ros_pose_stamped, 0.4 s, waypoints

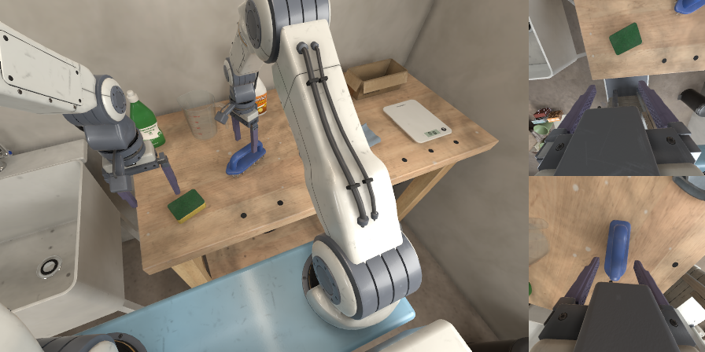R 769 -177 987, 0 0 -100, -91 -41 0, 65. L 587 86 1097, 0 0 -100, 0 -100 0, 80. Camera 229 -27 1555, 56 -22 -80, -37 -93 0
right_pose: {position: {x: 0.7685, y: -0.1774, z: 0.9867}, orientation: {x: -0.838, y: 0.545, z: 0.000, w: 0.002}}
right_gripper: {position: 0.0648}
left_pose: {position: {x: 0.5867, y: 0.0864, z: 1.0971}, orientation: {x: -1.000, y: 0.000, z: 0.000, w: 0.000}}
left_gripper: {position: 0.0800}

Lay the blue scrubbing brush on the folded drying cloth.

right_pose: {position: {x: 0.7700, y: -0.1779, z: 0.9513}, orientation: {x: -0.836, y: 0.549, z: 0.000, w: 0.002}}
left_pose: {position: {x: 0.5869, y: 0.0864, z: 1.0970}, orientation: {x: -1.000, y: 0.000, z: 0.000, w: 0.000}}
